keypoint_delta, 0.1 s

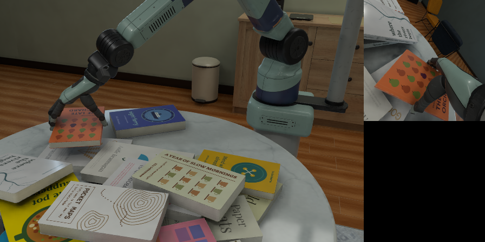R -277 432 850, 0 100 0, -99 0 -15, 96, tips 15 -23 118, 21 112 120, 4 111 124, -12 111 120, -28 103 103. Camera 505, 0 44 90, 100 -1 0

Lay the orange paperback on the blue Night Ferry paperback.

R515499512497499516505499482t495515504i500486504m501483503r500490503
